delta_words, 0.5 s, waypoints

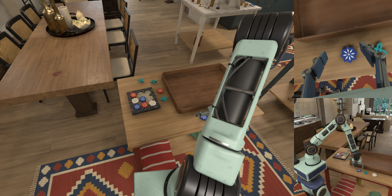R 360 705 475, -15 88 44, 95 0 32, 90. Base. Camera 762, 0 76 65, 100 0 0

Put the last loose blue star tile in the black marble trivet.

R right 12 down 22 near 4 cw 2 B500500500
